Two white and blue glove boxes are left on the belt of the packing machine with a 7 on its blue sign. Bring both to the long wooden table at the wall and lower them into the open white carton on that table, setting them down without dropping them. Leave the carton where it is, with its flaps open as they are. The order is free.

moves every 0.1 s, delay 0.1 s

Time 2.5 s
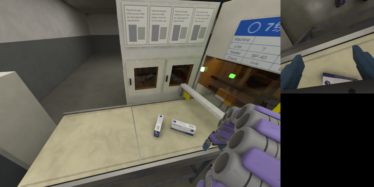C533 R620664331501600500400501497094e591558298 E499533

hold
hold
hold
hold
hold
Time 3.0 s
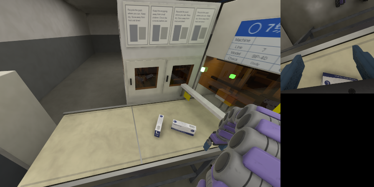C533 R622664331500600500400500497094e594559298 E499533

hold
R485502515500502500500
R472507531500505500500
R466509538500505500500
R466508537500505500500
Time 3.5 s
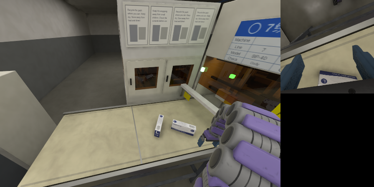C533 R612667342500600500400500502094e588561308 E499533

R466507536500506500500
R466507537501506500500
R466507538501505500500
R467507537501505500500
R467508537501506500500
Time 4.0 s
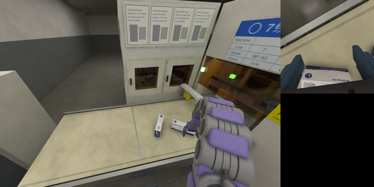C533 R595672362500600499401500512094e575567325 E499533

R467508538501506500500
R467508538501505499500
R466508537501505500500
R467507537501506500500
R467507537501506500500
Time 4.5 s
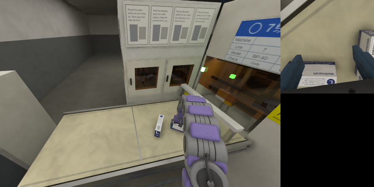C533 R577677383500600499403501523094e562576340 E499533

R467508538501505500500
R467508537501505500500
R468511538502506500500
R469514536502507500500
R472518531
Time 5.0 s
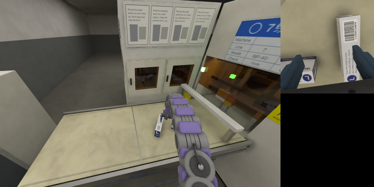C533 R560684403501600499406501533094e553590353 E499533

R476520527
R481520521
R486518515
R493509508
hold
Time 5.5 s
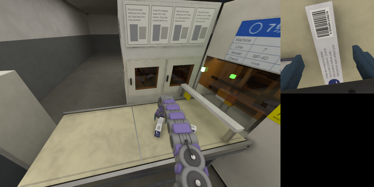C533 R550694413501600499406501534094e549604360 E499533

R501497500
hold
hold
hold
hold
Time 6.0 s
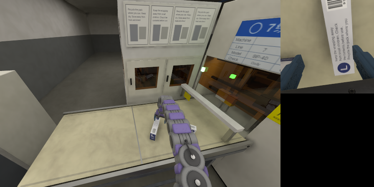C533 R550693414500600500406500534094e549604360 E499533

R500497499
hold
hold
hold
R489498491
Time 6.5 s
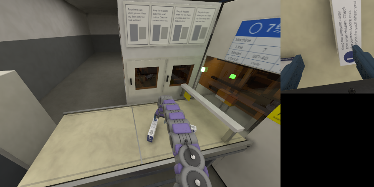C533 R550693414500600500406500534094e549604360 E499533

R478497484
R472496480500499500500
R473496482
R473497482499499500500
R475497482
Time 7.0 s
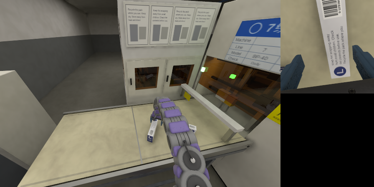C533 R537693405500600500406500533094e538596355 E499533

R485497489
R495498496
hold
hold
hold
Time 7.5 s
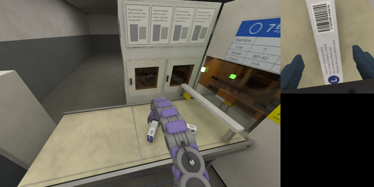C533 R533692402500600500406500533094e535594354 E499533

hold
R500510504500501500500
R499521509500502500500
R500527508
R500526505501501500500
R500527500
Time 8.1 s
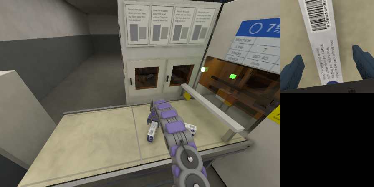C533 R533702405500600499406501535094e536604358 E499533

R500526499
R501522499
R501519498
R500511499
hold
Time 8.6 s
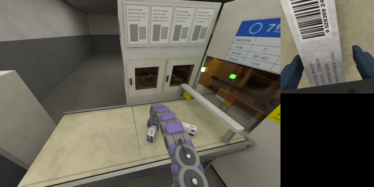C533 R533715405500600499406501535094e537613360 E499533

hold
R500498499501500500460
R500498499500500500460
R500498499500500500460
R501499499500500500460
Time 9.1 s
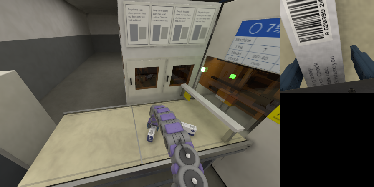C533 R533715405500600500406501535078e537613360 E499533

R501499499500500500460
R500498499500500500460
R499498499500500500460
R500499499500500500490
R500499499500500500490
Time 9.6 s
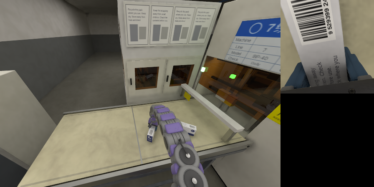C533 R533715405500600500406500535057e537613360 E499533

R500498499500500500490
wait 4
R501486499
R501473499
R500459499
R500450499
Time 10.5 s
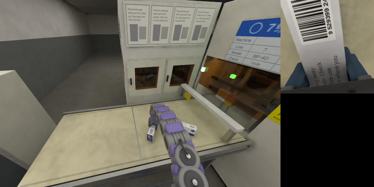C533 R533708405500600500406500535057e536605358 E499533

R500445500
R500446499
R502446496
R506447491500499500500
R511451484500498500500
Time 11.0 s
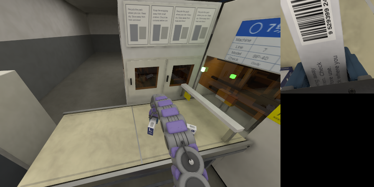C533 R534680404501600500406500535057e536585351 E499533

R515454477500496500500
R519461469499495500500
R523466463499494500500
R524468463499494500500
R524469462499494500500e507472471
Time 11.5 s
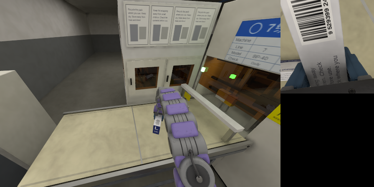C533 R543660389500600501404500527057e539565336 E499533

R524469462499494500500
R525470462500494500500
R525470462499494500500
R525470462499494500500
R525471462499494500500
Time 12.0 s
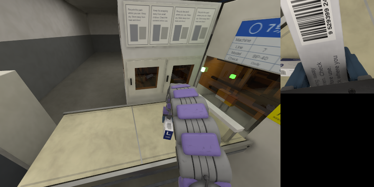C533 R556645370500600501401500516057e545550318 E499533

R525470462500494499500
R525470462500494499500
R524470461499494500500
R524471462499495500500
R525470462499495500500
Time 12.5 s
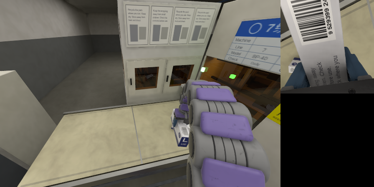C533 R569631350500600501400500505057e552538299 E499533

R525470461499494500500
R523472465500494499500
R514481478
R505492491
R501497499499500500500
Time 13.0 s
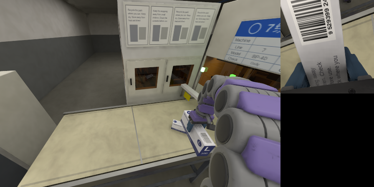C533 R579620335500600501400500497057e556533286 E499533

hold
hold
hold
hold
R499498498
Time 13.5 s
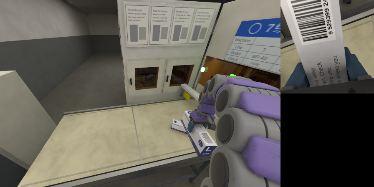C533 R580619335500600500400500497057e557533286 E499533

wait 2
R499497499
hold
E505500
E519500
E541501
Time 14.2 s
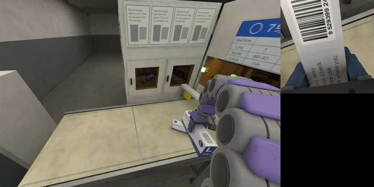C533 R582619333500600500400500499057e558533284 E500533

E567501
E593502
E617502
E638503
E654503
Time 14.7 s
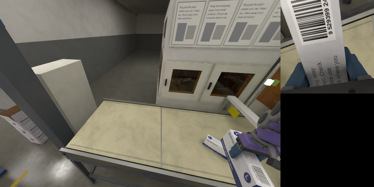C534 R623619281500600500412500548057e578533250 E529534

E667503
E674503
E677503
E674503
E666503
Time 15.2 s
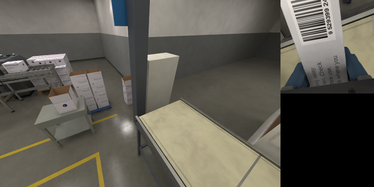C535 R617619162500600500486500599057e566532180 E582535

E654503
E637503
E616502
E592502
E566501
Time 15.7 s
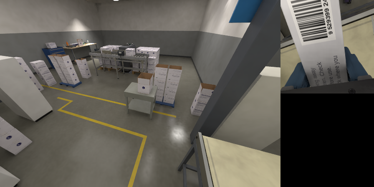C535 R544619102500600500555500583057e518532149 E624535

E538501
hold
hold
hold
hold
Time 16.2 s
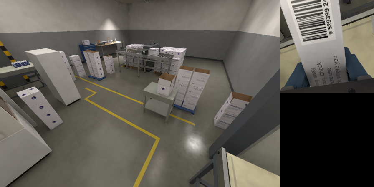C536 R527619098500600500566500575057e507532148 E632536

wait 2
E499500
E489500
E470502
E445503
E418504
E393506
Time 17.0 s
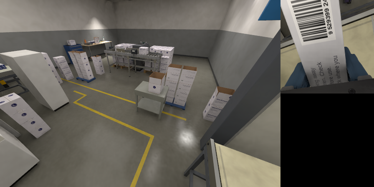C536 R552618105500600500550500587057e522532150 E620536

E370507
E352508
E338509
E329509
E324509
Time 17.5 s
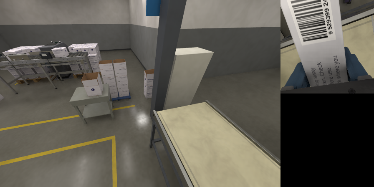C539 R625617178500600500473500596057e571531189 E575539

E326509
E333509
E345509
E361508
E382506
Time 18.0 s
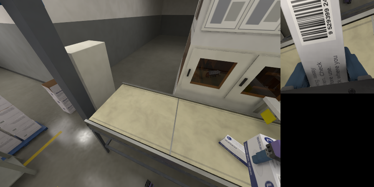C541 R618616293500600500408500540057e576529258 E524541

E406505
E433503
E461502
hold
hold
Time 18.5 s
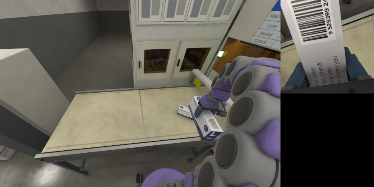C543 R588616329500600500400500505057e561529282 E503542

hold
hold
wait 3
B498502504
B494507511
B490513520
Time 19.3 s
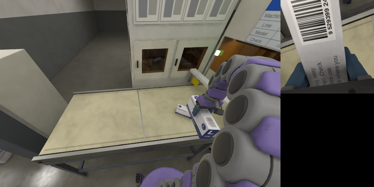C543 R587616330500600500400500504057e559529282 E503542

B486519528
B481524536
B477528543
R497497497 B473531550
B470535556
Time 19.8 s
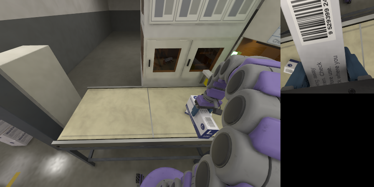C543 R585616330500600500400500504057e555529281 E503542

B467538562
B464542568
B460545573
B458547576
B457548579
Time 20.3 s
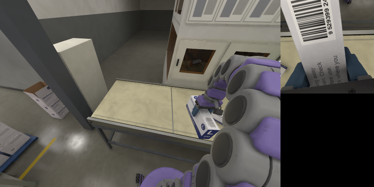C543 R586616330500600500400500504057e555529281 E503542

B455550582
B455550582
B455551582
B455551582
B455550582
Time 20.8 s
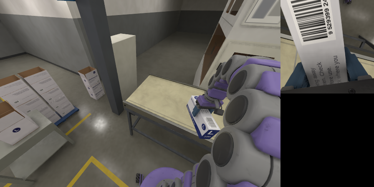C543 R587616330500600500400500504057e556529281 E503542

B457548579
B458547576
B460545572
B463542568
B466539564
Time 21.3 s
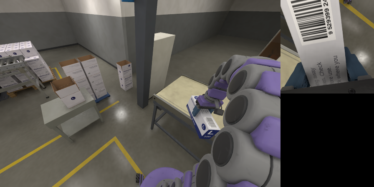C543 R587616330501600500400501504057e558529281 E503542

B470536557
B473532551
B477528544
B481523536
B485518529
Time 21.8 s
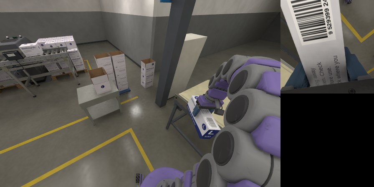C543 R588616330500600500400500504057e561529282 E503542

B489513521
B493508513
B498504505
B503502504
B508504508
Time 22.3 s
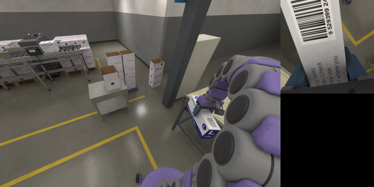C542 R588616330500600500400500504057e562529284 E503542

B514508515
B519511521
B524514527
B529517533
B533520538
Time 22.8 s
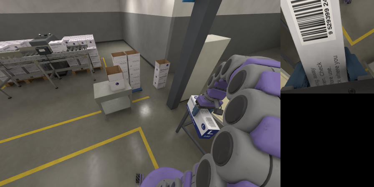C542 R586616330500600500400500504057e557529285 E503542

B537523543
B541526548
B546528553
B549530557
B551533561
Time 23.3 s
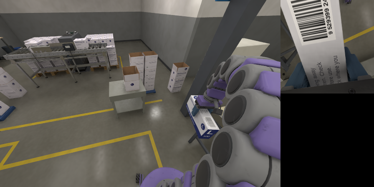C543 R586616330500600500400500504057e556529286 E503542

B554535564
B557537566
B559538569
B560539571
B561540572
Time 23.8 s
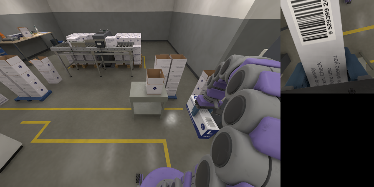C543 R585616330500600500400500504057e555529286 E503542

B562540573
B562540574
B561540573
B561540572
B560539570
